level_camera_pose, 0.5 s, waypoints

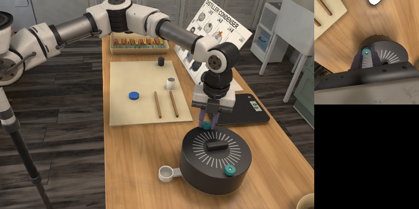R 177 520 556, 0 100 0, 98 0 -20, 25. Base. Camera 632, 3 63 77, 100 -5 0
R544630389500600500598500480025 B500500500

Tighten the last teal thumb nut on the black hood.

R544630389500600500519500402000
